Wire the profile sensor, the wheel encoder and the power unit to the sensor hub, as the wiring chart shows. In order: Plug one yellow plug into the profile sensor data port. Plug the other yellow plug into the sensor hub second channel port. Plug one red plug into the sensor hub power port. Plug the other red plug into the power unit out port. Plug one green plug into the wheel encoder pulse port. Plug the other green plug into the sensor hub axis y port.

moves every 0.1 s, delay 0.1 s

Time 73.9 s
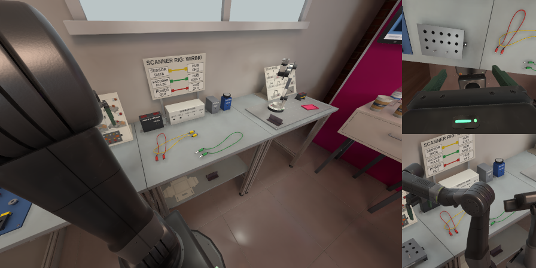C540 R406574350500600500578500562110e463508278 E461540

hold
B499497500
B498491500
B496481500
B494472500
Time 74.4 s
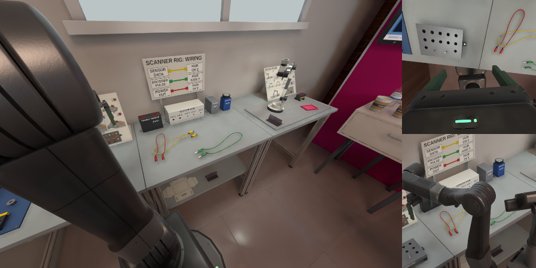C540 R406574350500600500578500562110e463508278 E461540

B492463500
B490455500
B489447500
B488442500
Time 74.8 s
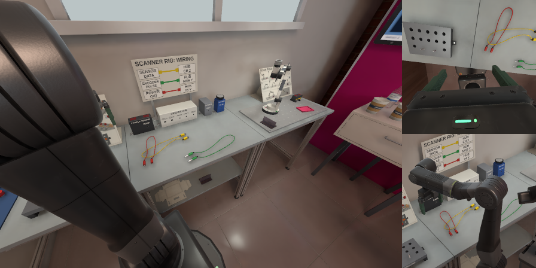C540 R406574350500600500578500562110e461508277 E461540

B487438500
B486434500
B485432500
B485431500
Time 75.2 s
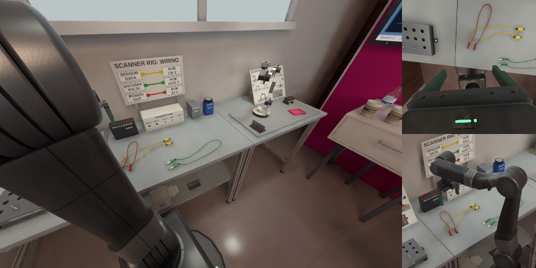C540 R406574350500600500578500562110e460508276 E461540

B485432500
B486434499
B486438499
B487443500
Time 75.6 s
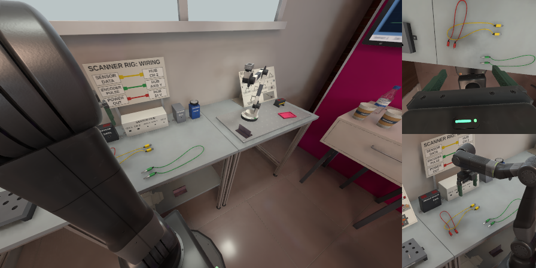C540 R406574350500600500578500562110e460508276 E461540

B489448500
R499500499 B491455500
B492463500
B494472500
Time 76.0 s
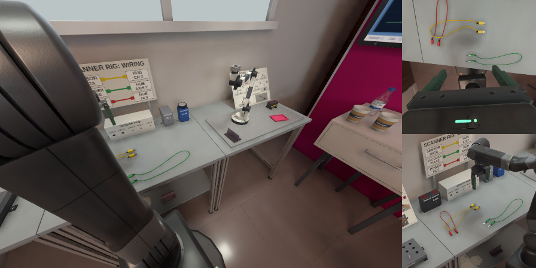C540 R406574350500600500578500562110e461508276 E461540

B496482500
B498491500
hold
hold
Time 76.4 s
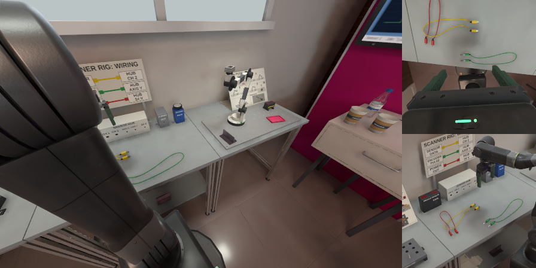C540 R405574350500600500578500562110e463508278 E461540

hold
hold
hold
E512499
E538496
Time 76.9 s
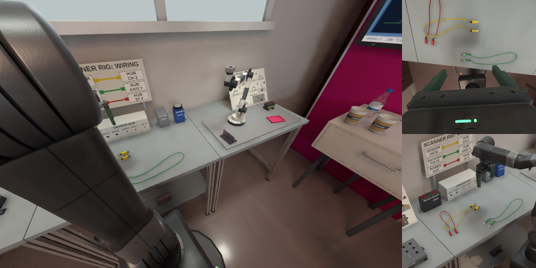C540 R406574350500600500578500562110e463508278 E461540

E571492
E598489
E607488
E595490
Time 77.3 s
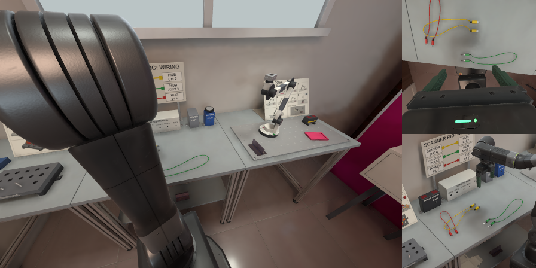C538 R444575372500600500593500537110e478509286 E478538

E565493
hold
hold
hold
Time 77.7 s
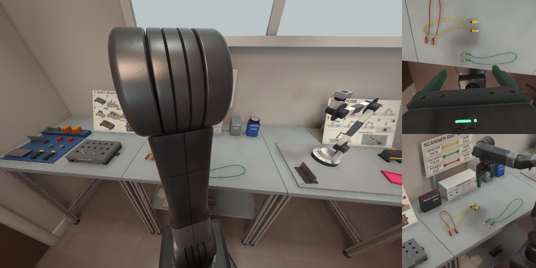C536 R485575382500600500600500510110e494509290 E494536

hold
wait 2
R501504503500504499496
R502509507500509498486
R504517512500516496500
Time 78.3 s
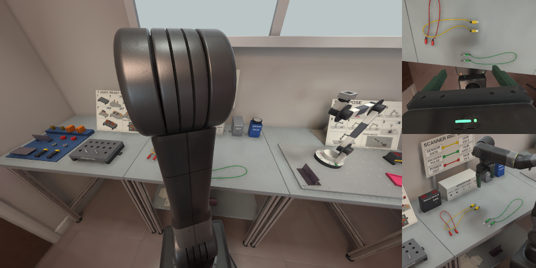C536 R487576382501600500600499507110e495509291 E494536

R505523516500523495471
R506530520499529494500
R507534524498533493486
R508536525497535492500
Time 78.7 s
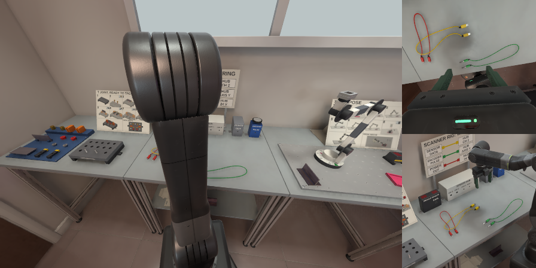C536 R489585389507600497597492475081e492510300 E494536

R508535525496535492485
R507535524496535494500
R506536523495536494486
R506536523494536495500
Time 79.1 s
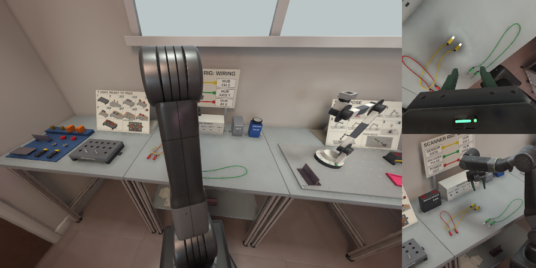C536 R492601399514598486570480432052e488514320 E494536

R505536523494536496486
R504536523493535497500
R504537523493533498494
R504536521495526499500
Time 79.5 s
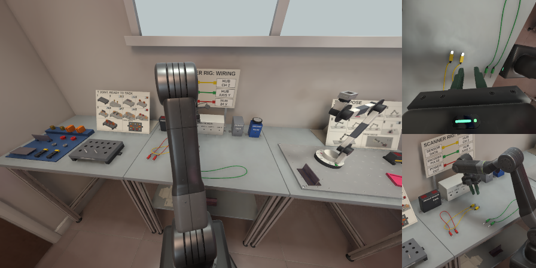C536 R494617410508595469525468408024e487525342 E494536

R503533518497517500500
R502526512499508500500
R501518508
R501508503
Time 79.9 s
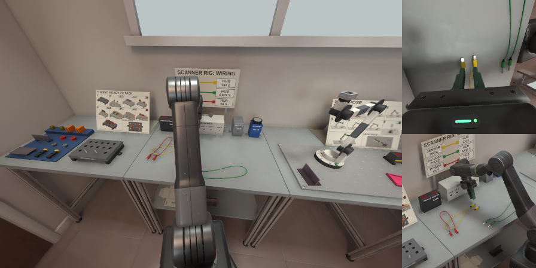C536 R495631417500593462499462407018e488535357 E494536

R501503500500500500500
hold
hold
hold
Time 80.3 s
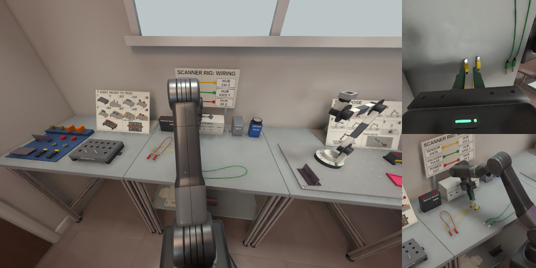C536 R496633418499593462498462407018e488536358 E494536

hold
R500498499
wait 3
R498503498
R497508498
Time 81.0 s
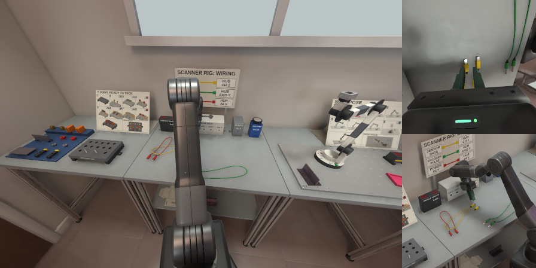C536 R496633418500593462498462407018e488536358 E494536

R496513499
R495515499
R495514499
R496511499501499500500
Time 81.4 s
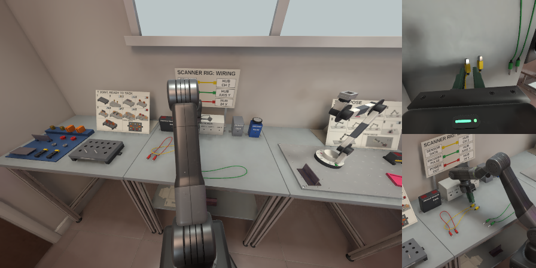C536 R494638418500593462498462407018e487538360 E494536

R498510499
R499510499
R500506499
R500504498499500500500
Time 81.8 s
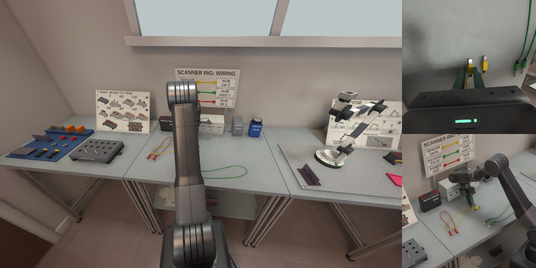C536 R493643418500593463499463407018e487539361 E494536

R500504496497500500500
R500503493495500500500
R500504491496500500500
R500505491497500500500
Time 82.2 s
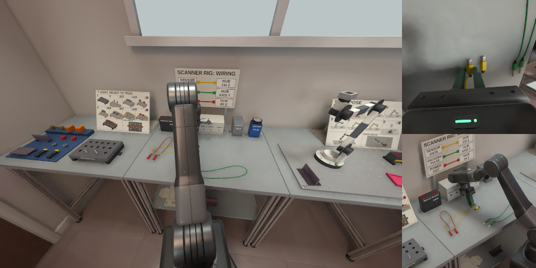C536 R493643417500591459499459409018e486540363 E494536

R500504492
R500503491501500500497
R500503490510500500500
R500503491520500500500
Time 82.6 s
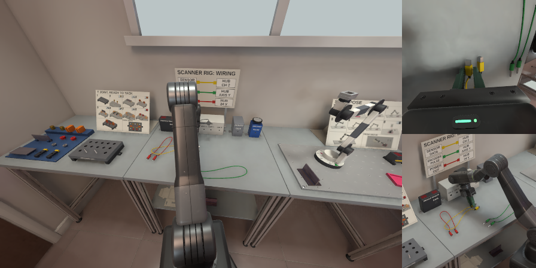C536 R493643415500591458499458409019e486540362 E494536

R500503493528500500500
R500502497531500500497
R500501499521500500500
R500501500
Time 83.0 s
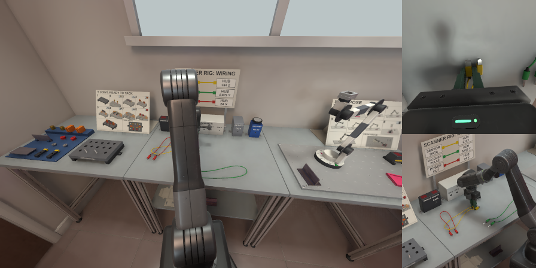C536 R493645413500600493499493400014e487527346 E494536

hold
hold
hold
R499493500501500500493
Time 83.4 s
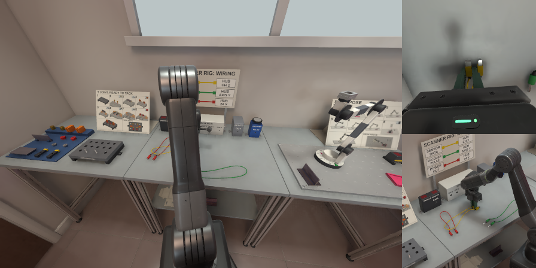C536 R493645413500600500499500400014e487525344 E494536

R498483501501500500493
R495470502500499500493
R491462504500496500500
R481463511500486500500
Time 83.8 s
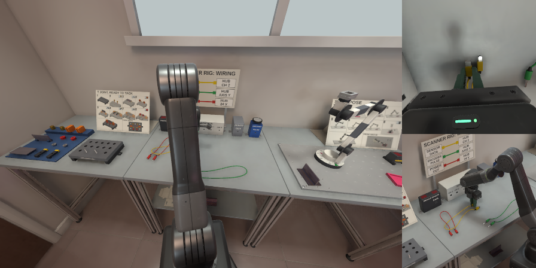C536 R492638414500600500500500400014e487523340 E494536

R471468517500475500500
R464478522499467500500
R461486524499463501500
R460493524500462501500
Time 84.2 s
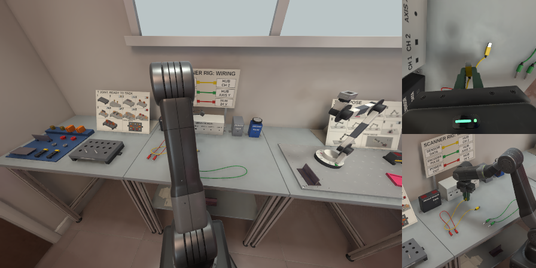C536 R481625421500600500532500405014e483523339 E494536

R460497524500462501500
R460502524500461501500
R461506524500462501500
R463510524500463500500
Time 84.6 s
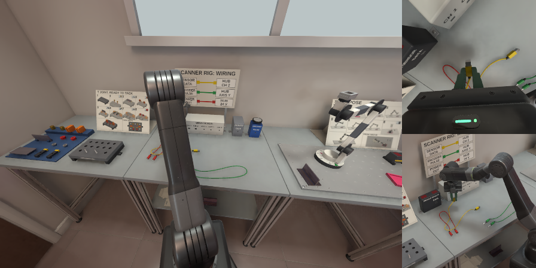C536 R464624432500600499578500438014e476530347 E494536

R465513525500465500500
R475517525500474500500
R486518524501484501500
R495516520501493501500
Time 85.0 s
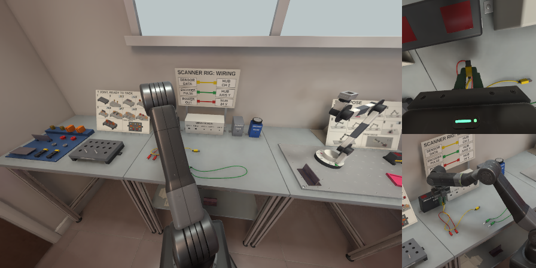C536 R450629442501600498598499481014e467540358 E494536

R500512515
R502507507
R502502502500500500500
hold
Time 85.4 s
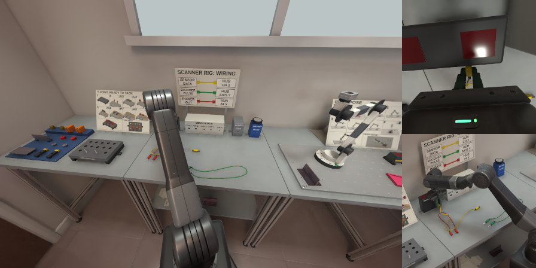C536 R448635449500600498599500488014e466547363 E494536

hold
hold
R503500502
R506500505
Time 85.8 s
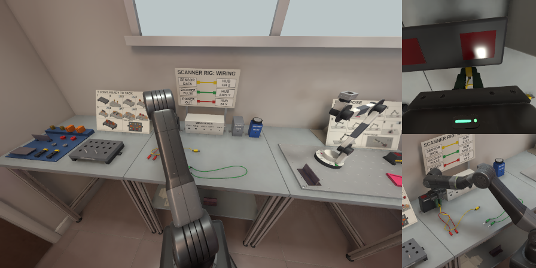C536 R448635449500600498599500488014e465547364 E494536

R506500507499500500500
R504499507
R502499508
R502499508
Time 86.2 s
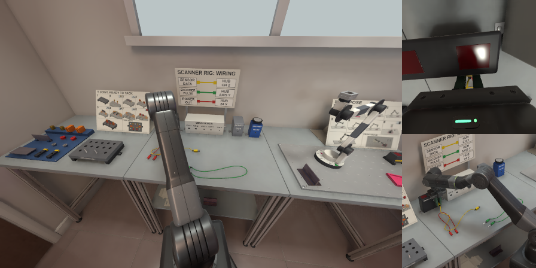C536 R450635452500600497599500488014e466550366 E494536

R502500510
R502500512
R502500509
R502500507
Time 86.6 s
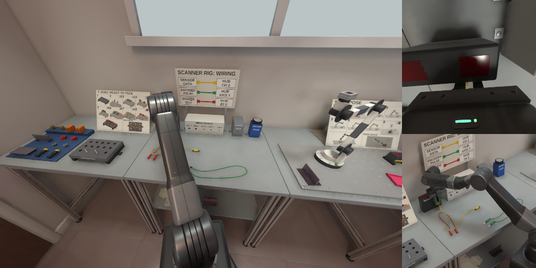C536 R451635456500600496599499488014e466553370 E494536

hold
hold
R501500501
R501500498
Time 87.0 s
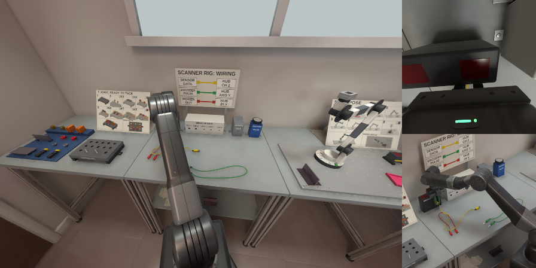C536 R451635456500600496599499488014e466554370 E494536

R501500497
R501500498
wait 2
R501500498500500500518
hold
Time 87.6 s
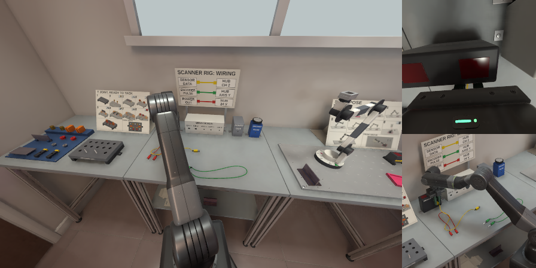C536 R450635456500600498599500488014e466552368 E494536

hold
hold
hold
hold
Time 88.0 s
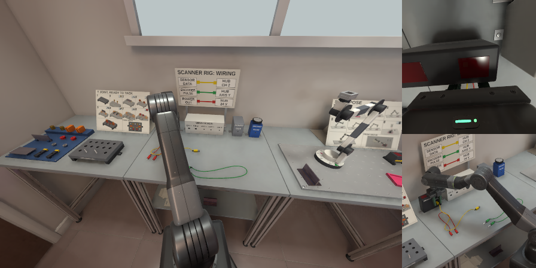C536 R451635455500600498599500488032e466552368 E494536

R501492497
R501484494500501500500
R504474488500504499500
R509470482500508498494
R520472475499519496500
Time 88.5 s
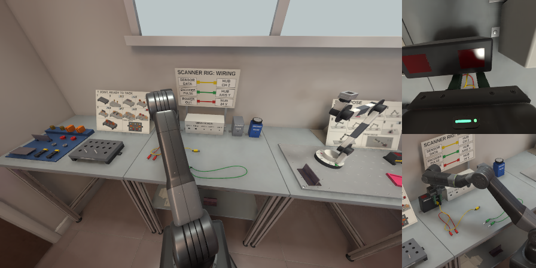C536 R451630453501600498599499486032e467549365 E494536

R531479469498529493490
R538486466497534492500
R538490465495535492497
R538494465494535492500
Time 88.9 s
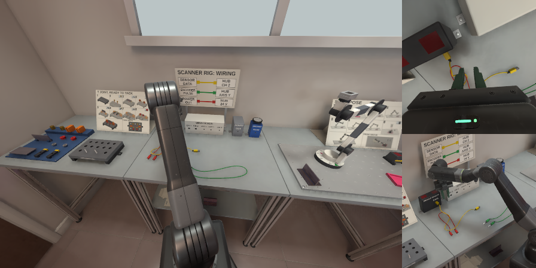C536 R462620441508600494586491451022e472537356 E494536

R538497465493535493500
R537502464492536494500
R536506464492536495500
R535511465491535496500
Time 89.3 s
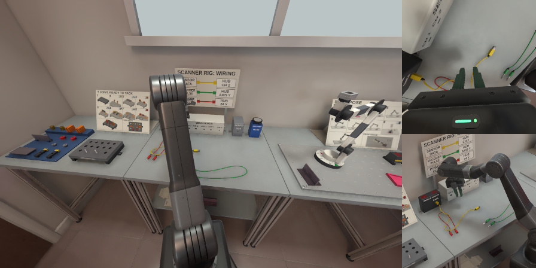C536 R478619426510597479549477416019e479532351 E494536

R534514465491533497500
R529519471493525498500
R522522477495517499500
R514521485497509500500
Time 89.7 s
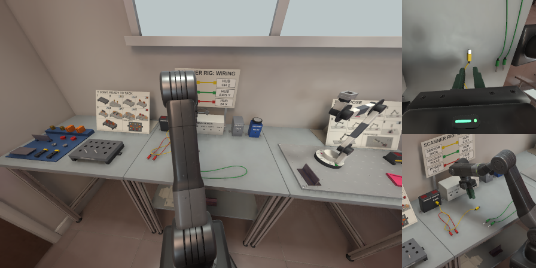C536 R492626412502594465505465407019e486529350 E494536

R508517491
R503509496
hold
hold
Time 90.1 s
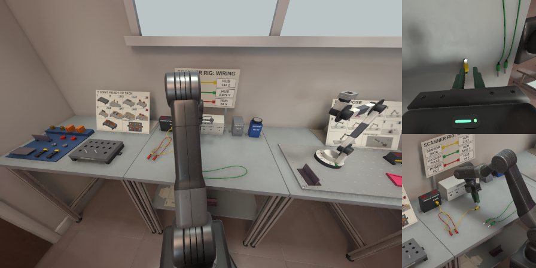C536 R496633408499593462498462407019e489530351 E494536

hold
R498504499
R496508499
R495513499
R494515499
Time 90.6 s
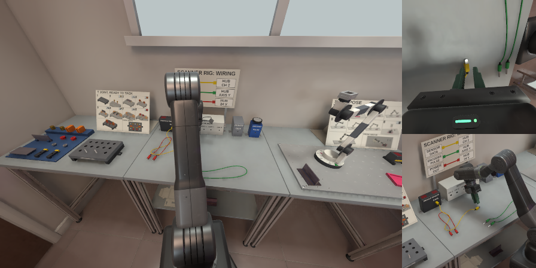C536 R495635408499593462498462407019e488531352 E494536

R494514499
R496511499
R498510499
R499510499
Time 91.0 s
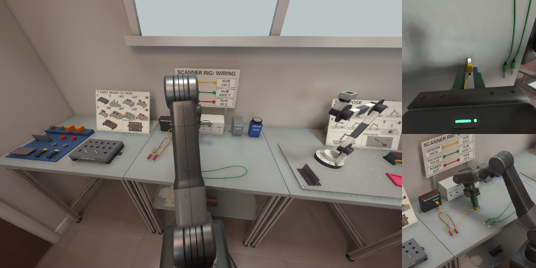C536 R493641408499593462498462407019e487533354 E494536

R500506499
hold
R500503496498500500500
R500503492495500500500
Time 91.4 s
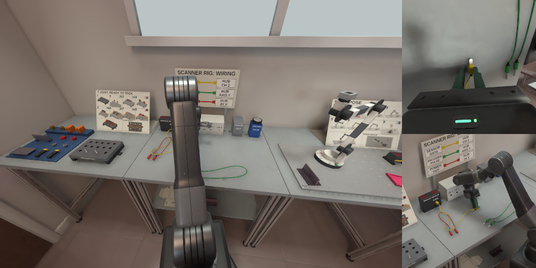C536 R493643408499593462498462407019e487534356 E494536

R500504490495500500500
R500504491497500500500
R500504492
R500503492502500500497
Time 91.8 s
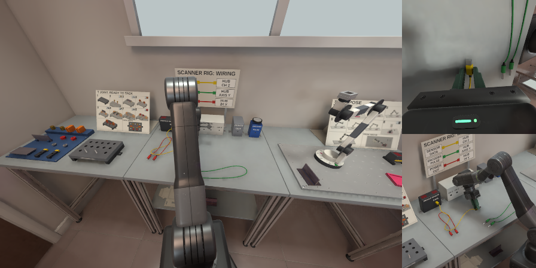C536 R493643405499590456498456410019e487535357 E494536

R500503491510500500500
R500503491520500500500
R500503493528500500496
R500501497531500499500
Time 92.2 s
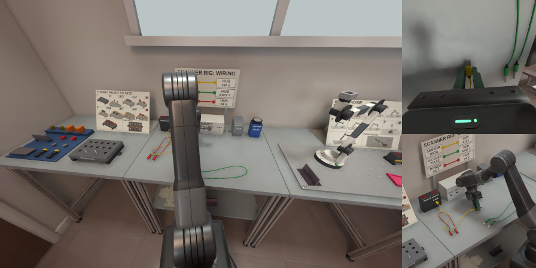C536 R493644403499596471498471404016e487529349 E494536

R500501499521500499497
R500501499
hold
hold
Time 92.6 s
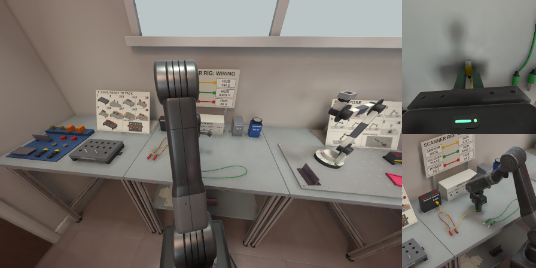C536 R493645403500600500498500400014e487521337 E494536

R500493501500500500493
R500484503500500500493
R500472505501498500493
R500465507500495500500
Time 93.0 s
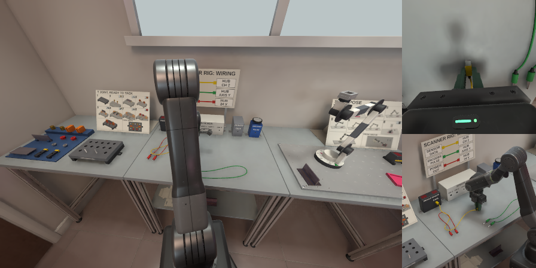C536 R493642403500600500498500400014e488521335 E494536

R499467515500484500500
R498476523500472500500
R498487527500466500500
R498495527500464500500
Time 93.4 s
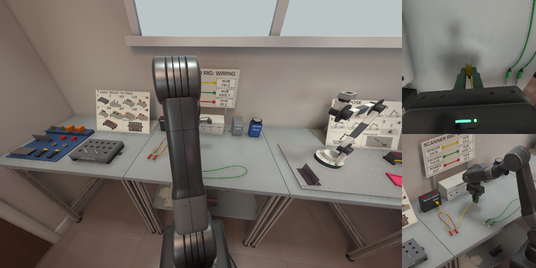C536 R492629410500600500521500402014e488519333 E494536

R498499527500463500500
R498500527500463500500
R498500526500463500500
R497500526500463500500
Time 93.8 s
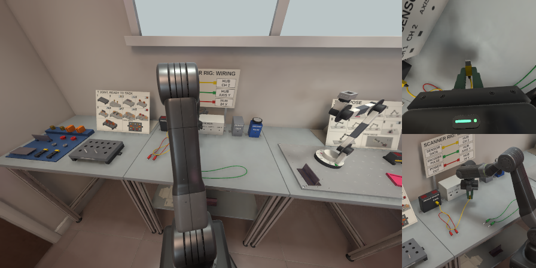C536 R491628422500600500568500427014e487524341 E494536

R497501528500464500500
R498504529500466500500
R500508529500473500500
R501512526500482500500
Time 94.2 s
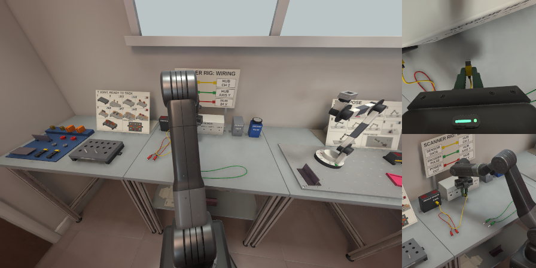C536 R490629434500600499596500471014e486530351 E494536

R502514520500491500500
R502512514
R501506507
hold
